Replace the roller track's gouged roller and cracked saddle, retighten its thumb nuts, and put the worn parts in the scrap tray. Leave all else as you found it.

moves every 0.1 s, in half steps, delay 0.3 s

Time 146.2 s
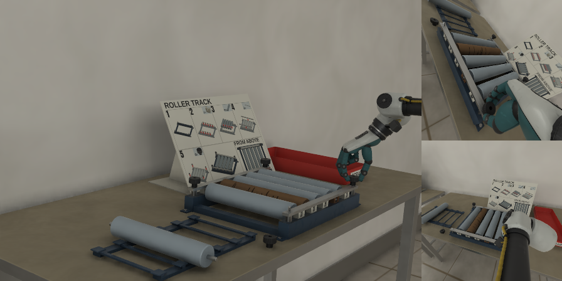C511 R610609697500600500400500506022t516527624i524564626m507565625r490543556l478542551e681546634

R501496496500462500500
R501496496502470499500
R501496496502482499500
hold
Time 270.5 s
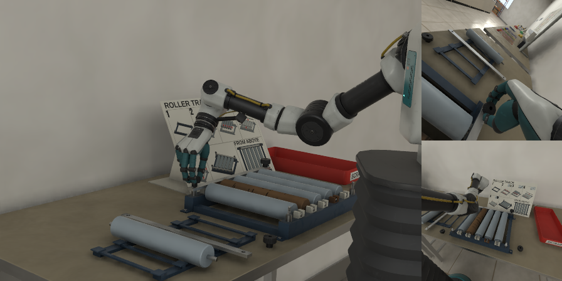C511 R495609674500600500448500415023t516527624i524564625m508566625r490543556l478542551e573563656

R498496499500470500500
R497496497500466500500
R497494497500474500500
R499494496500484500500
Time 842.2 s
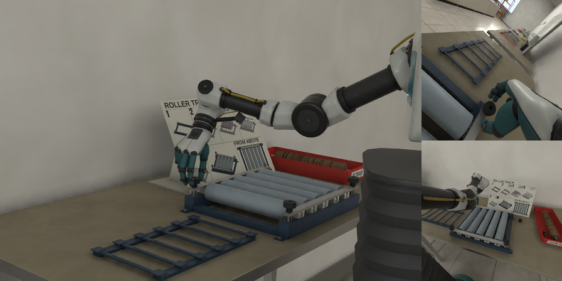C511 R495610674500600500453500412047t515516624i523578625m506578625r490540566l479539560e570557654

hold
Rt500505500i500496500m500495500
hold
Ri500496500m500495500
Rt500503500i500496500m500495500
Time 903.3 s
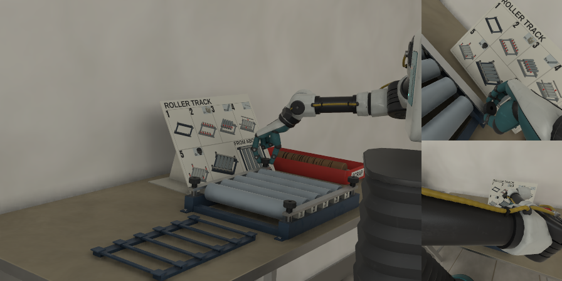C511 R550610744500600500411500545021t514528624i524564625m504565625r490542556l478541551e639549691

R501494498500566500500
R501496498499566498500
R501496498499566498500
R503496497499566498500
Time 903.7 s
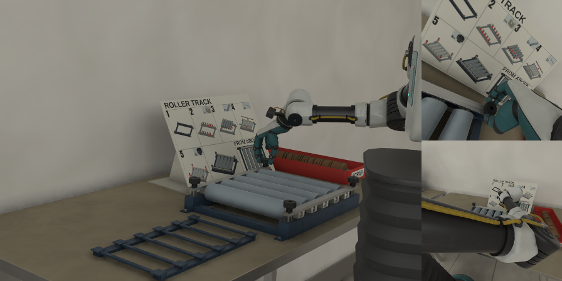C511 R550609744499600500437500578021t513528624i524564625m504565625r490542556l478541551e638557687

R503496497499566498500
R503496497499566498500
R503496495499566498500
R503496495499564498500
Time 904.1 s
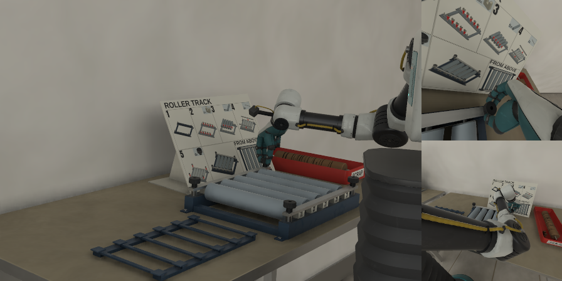C511 R550610744499600500475500597021t514528624i525564625m504565625r490542556l478541551e629567680

R503496495499566498500
R503496495499566498500
R503496495499564498500
R503496495499564498500
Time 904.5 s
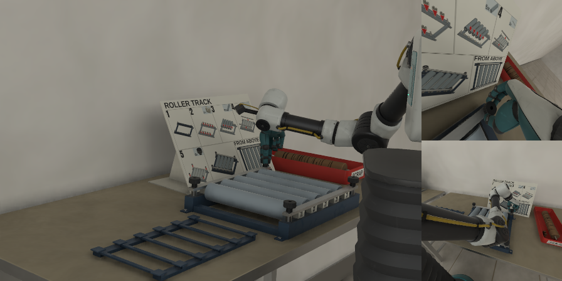C511 R550610744499600500518500598021t514528624i525564625m504565625r490542556l478541551e614572674

R503496495500564500500t506537483i496478491m501480491r500501500
R503496495500564500500
R503494495500556500500
R503494495499544498500
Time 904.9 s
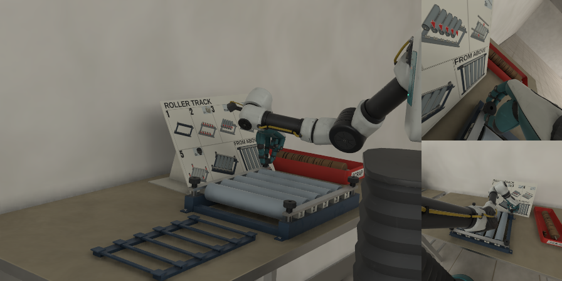C511 R550610744500600500557500582021t514528624i525564625m504565625r490542556l478541551e599569670

R502494493500528500500
hold
hold
Rt507538483
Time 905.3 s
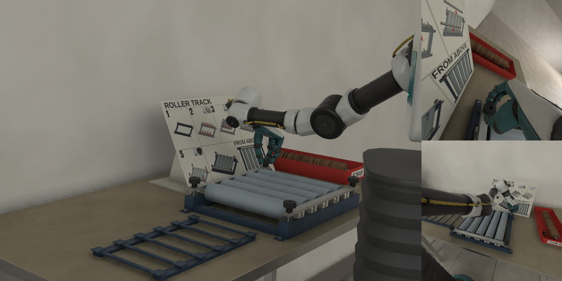C511 R550610744500600500581500558021t514528624i526564625m506565625r490543556l478542551e585561669

hold
Rt504526491i496485495m500487495
Rt500506498i499496499m500497499
Rt499499500i500501500m500501500
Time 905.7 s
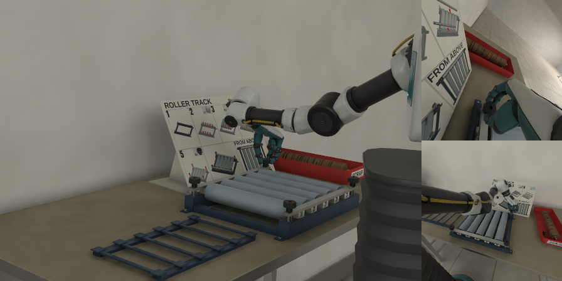C511 R550610744500600501583500555021t515528624i526564625m506565625r490543556l478542551e584559669

R501496496t499497500i500503500m500503500
Rt499494500i500506500m500506500r500499501l500500501
Rt500487500i500513499m500513499r500498504l500499503
Rt501490500i498512499m500512499r500499503l501497504
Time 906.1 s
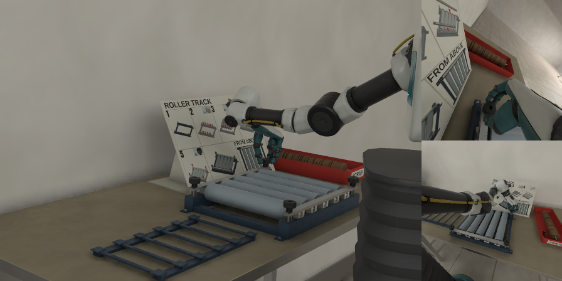C511 R550609744500600501583500555025t515526624i526566625m506567626r490543556l478542551e584559669

Rt501495500i498506500m500505500r500499506l501498505
Rr500499505l500499503
Rr500500504l500500502
R503494497500496500500r500500502l500500502
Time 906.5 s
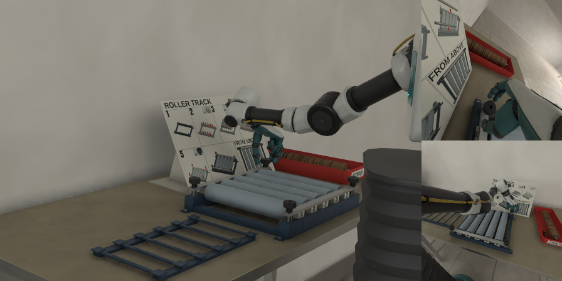C511 R550609744500600500583500556049t515515624i525579625m506580625r490541559l479539554e583559669

R503496497500482500500r500500502
R503496497500464500500l501500502
R503496497500442500500
R503494497500428500500r500500501l500500501
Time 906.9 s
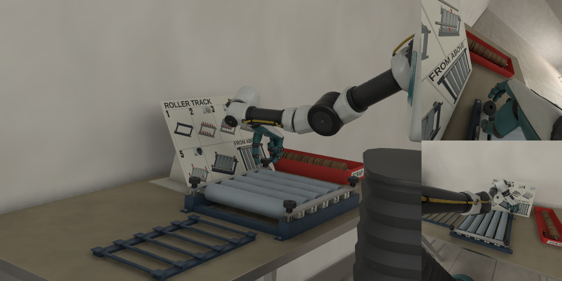C511 R550609744500600500582500557048t515515624i524578625m506578625r490541564l478539557e583559669

R503496497500420500500l500500501
R501496498500418500500
R501496498500418500500
R501496498501418502500
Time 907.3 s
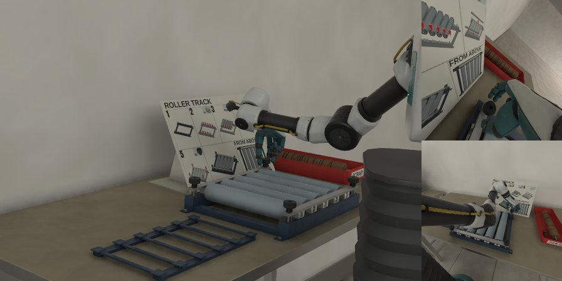C511 R550609744500600500555500584048t515515624i524578625m506578625r490541566l479539559e595568669

R501496498501418502500
R501494498499418502500
R501494498498418501500
R501496498498418501500
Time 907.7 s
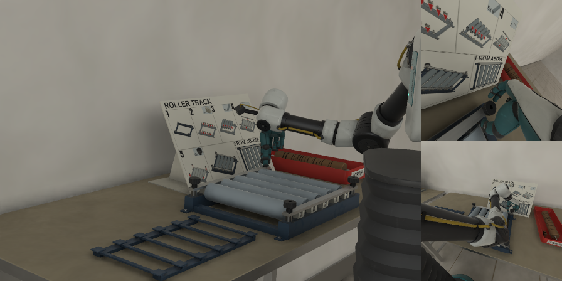C511 R550610744500600500503500600048t515515624i524578625m506578625r490541566l479539560e615572674

R500496500501418502500
R500496500501418502500
R500496500499418502500
R500494500499420502500
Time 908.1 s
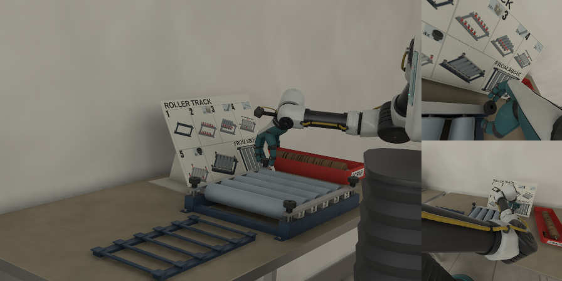C511 R550610743501600500451501587048t515515624i524578625m506578625r490541566l479539560e632564682

R501494502499424502500
R501496502500428500500
R501496502500430500500
R500496500500430500500
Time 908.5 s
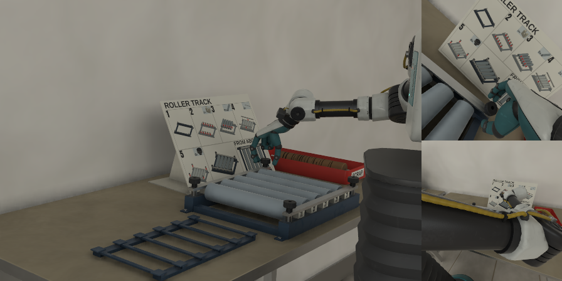C511 R550610743500600500413500549048t515515624i524578625m506578625r490541566l479539560e640552689

R501496498500428500500
R501494498500428500500
R499496496500432500500
R499496496500442500500
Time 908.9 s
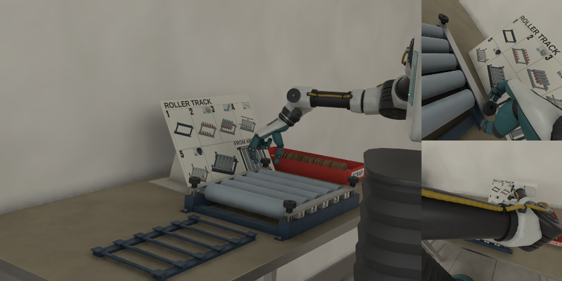C511 R550610744501600500400501505048t515515624i524578625m506578625r490541566l479539560e634550691

R500496492500458500500
R502494491500476500500
hold
hold
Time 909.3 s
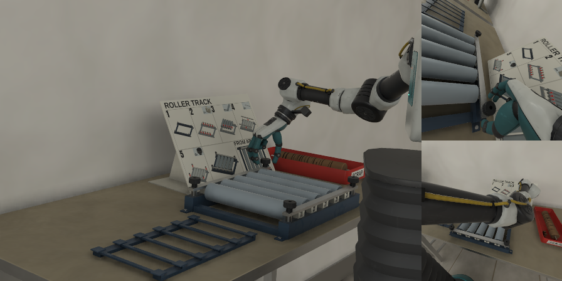C511 R550610744500600500407500464048t515515624i524578625m506578625r490541566l479539560e617551689

hold
Rt500504500i499497500m500496500
Rt500505500i499495500m500495500
Rm500495500
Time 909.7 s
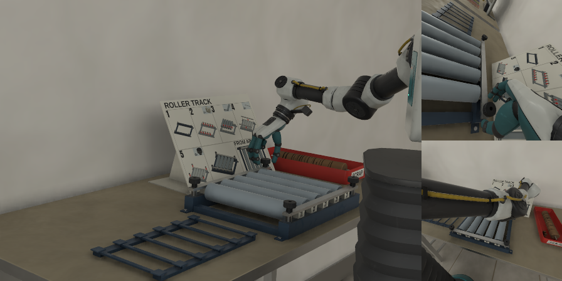C511 R550610744500600500409500458048t515515624i524578625m506578625r490541566l479539560e610549689

R503496495t500504500i500495500m500495500
Ri500495500m500495500
Rt500503500m500495500
Rt500503500i500495500m500495500
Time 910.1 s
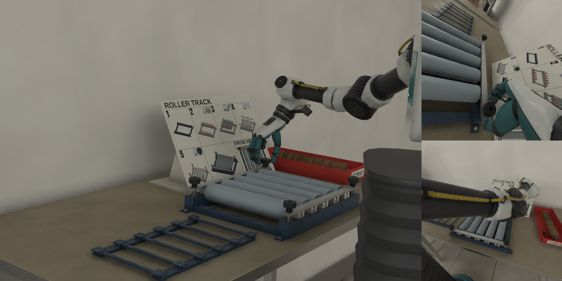C511 R549610744500600500409500458038t515520624i523573625m506573625r490541566l479539560e610549689

Rt500503500i500496500m500495500
Rt500503500i500495500m500495500
Rt500499500i501500500m500499500
Rt501512497i499495498m500494497r500500499l500500499
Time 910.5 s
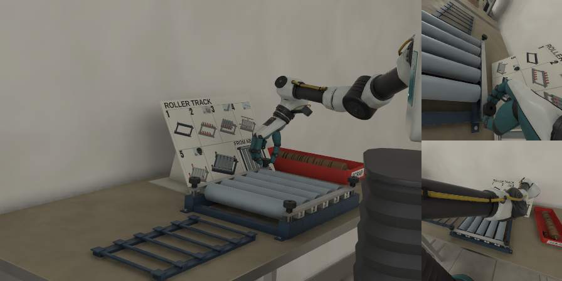C511 R550610744500600500409500458029t515523624i523568625m506567625r490541566l479539560e610549689

Rt503528491i498487496m499487494r500500497l500500497
Rt505540483i497480493m499481490l501500497
Rm499481491r500500497
Ri497480493m499480491r500500497l501501497
Rt504538483
Rt504536485m501481492r500500497l500500498
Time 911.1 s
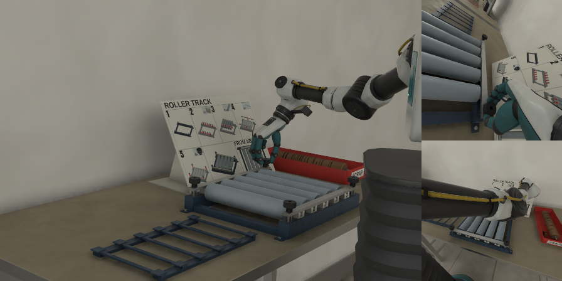C511 R550610744500600500409500458023t515526623i523565625m506564625r490541564l479539557e610549689

Rt502529490i499484495m502486494r500500497l500500498
R503494495500504500500t501527490i499485495m502487494l500500498
R503494495500516500500r500501497l500501498
R505494495500530500500t500528490
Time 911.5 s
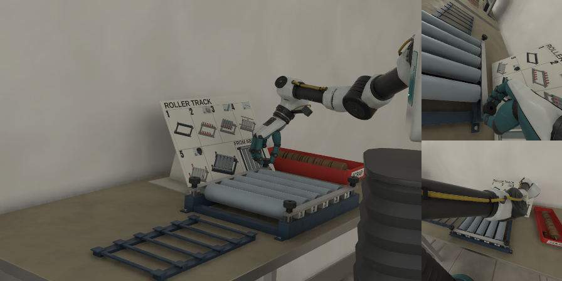C511 R550610744500600500409500458022t516527624i522565625m504563625r490541561l479540554e610549689

R505494495502546499500l500501499
R505494495502558499500t502530489m499485493r500501499l500501499
R503496495500564500500t504533487i497483494m498482492
R503496497501566502500t505536485i497481493m498480491r499501499
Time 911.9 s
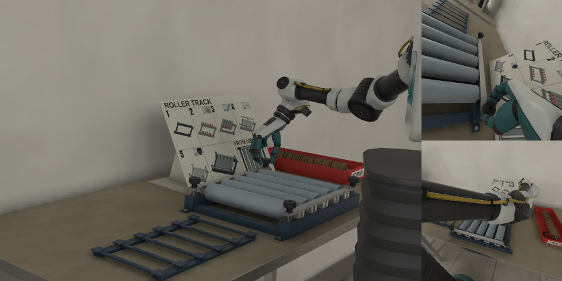C511 R549610744500600500406500467023t515526624i524565625m507564625r490541557l479540552e616551689

R503494497501566502500t506538483i497480492m499479490r499501499l500501500
R501494496501564502500
R501494496500564500500
R501494496500564500500
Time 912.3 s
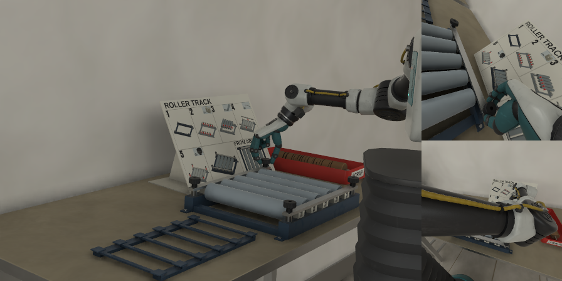C511 R550610744501600500400501506023t513527624i523565625m505565625r490542556l478541551e633550691

R501496496500566500500
R503496495502566499500
R503494495502566499500
R503496495500566500500t508537483
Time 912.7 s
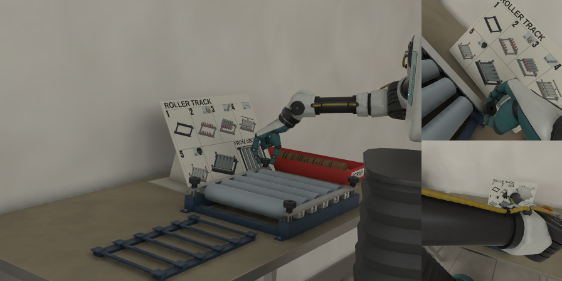C511 R550610744500600500411500546023t513527624i523565625m507565625r490543556l478542551e640550690

R501496496500566500500
R501496496499566498500
R501496496499566498500
R501496496499566498500
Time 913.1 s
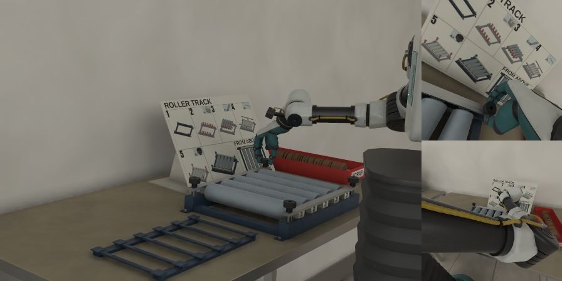C511 R550610744499600500438500579022t513527623i523565625m507565626r489543556l478542551e638558686

R500496494499566498500
R500496494499566498500
R501496496499566498500
R501496496499566498500
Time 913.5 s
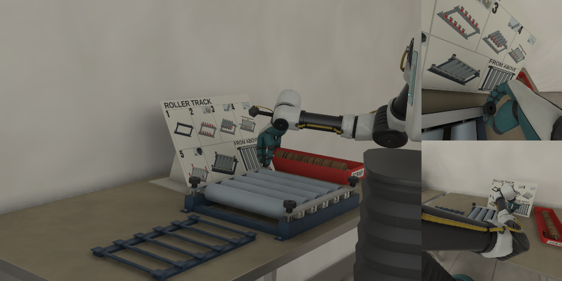C511 R550610744499600500476500597022t516527623i524565625m507565625r490543556l478542551e627568679

R498496494499566498500
R498496494500566500500
R498496494500564500500
R498496494499566498500
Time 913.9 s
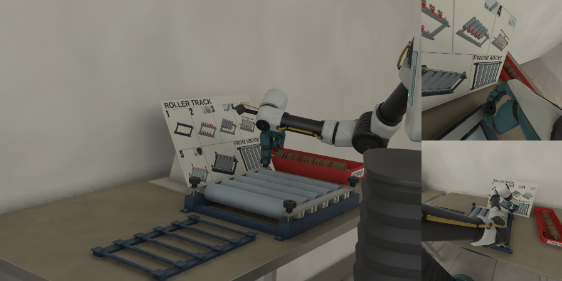C511 R550610744500600500519500598022t517527624i524565625m507564625r489543556l478542551e612572673

R499496496499564498500
R498496494499560498500
R498494494500550500500
R498494494500536500500t503537484
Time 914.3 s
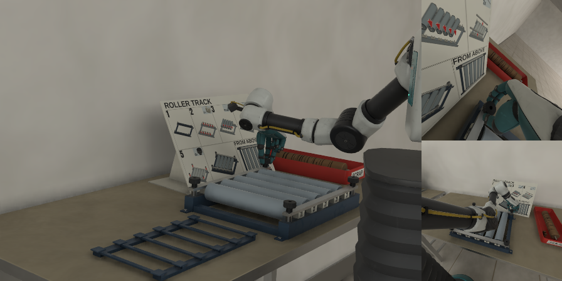C511 R550610744499600500558500582022t517527624i524565625m507564625r490543556l478542551e597569669

hold
hold
hold
Rt502524492i498487496m499487494
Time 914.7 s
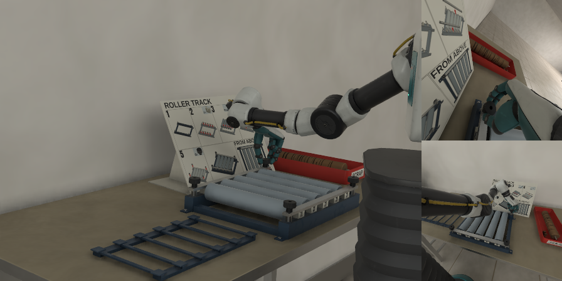C511 R550610744500600500581500558022t517527624i524565625m507564625r489543556l478542551e585560669

R501494496t500504499i500498499m500498499
Rt500498500i500502500m500502500
Rt500497500i500504500m500504500
Rt500493500i500507500m500508500r500499501l500499501
Rt499489500i500513500m500513499r500499502l500500503
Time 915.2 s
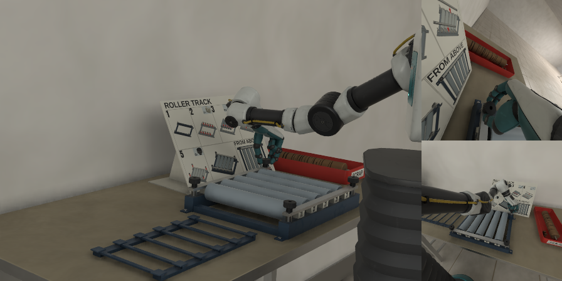C511 R550610744500600501583500556025t516526624i524566625m507566626r489543556l478542551e583559669

Rt499492500i500508500m500510499r500498506l500499504
Rm500504500r500499504l501498506
Rr501498504
Rr501499503l500500502
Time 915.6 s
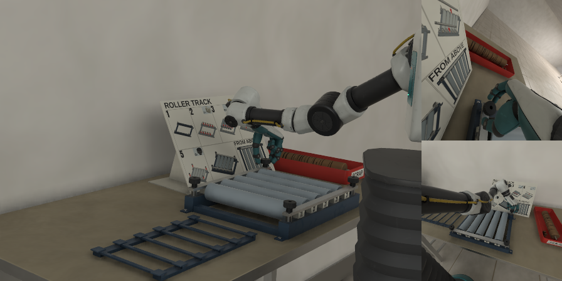C511 R550610744500600500583500556044t516517624i524577625m507577625r490542558l478542553e583559669

R501496498500496500500r500499503l500500502
R501496498500482500500t500501501
R501496498500462500500r500501502l501499502
R503496497500440500500
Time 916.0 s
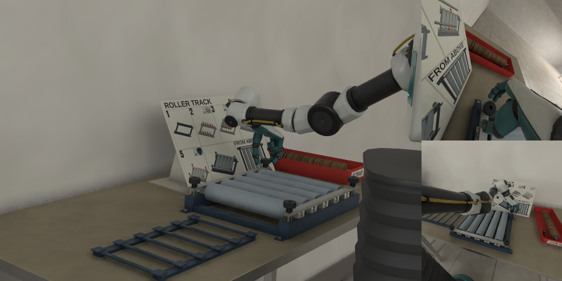C511 R550610744500600500583500556048t515515624i524578625m507578625r491540563l478540557e583559669

R503494497500426500500
R503494497500418500500r500500501
R503496497500418500500
R501496498500418500500
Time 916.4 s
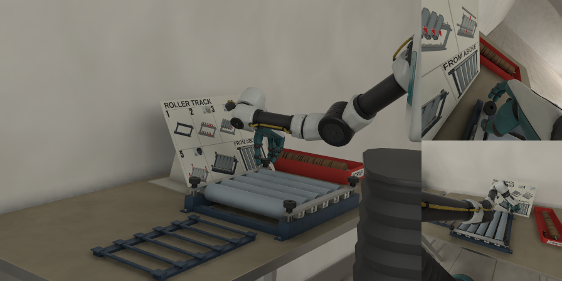C511 R550610744500600500564500577047t515516625i524578625m507578625r490540565l479539560e591565669

R501496498501420502500
R501496498499418502500
R501496498499418502500
R501496498498418501500
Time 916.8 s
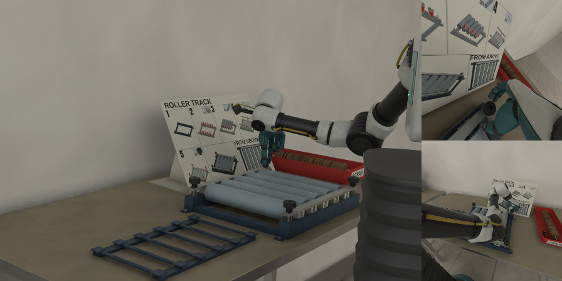C511 R550610744501600500515500599047t515516625i524578625m507578625r490540566l479539560e610572672

R499496498500420500500
R499496498501420502500
R500494500499420502500
R502494499499420502500
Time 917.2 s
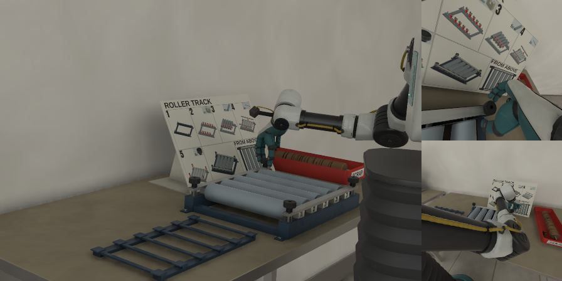C511 R550610744501600500461500592047t515516625i524578625m507578625r490540566l479539560e629567680

R501494502499420502500
R502496501499424502500
R501494502500428500500
R501494502500430500500
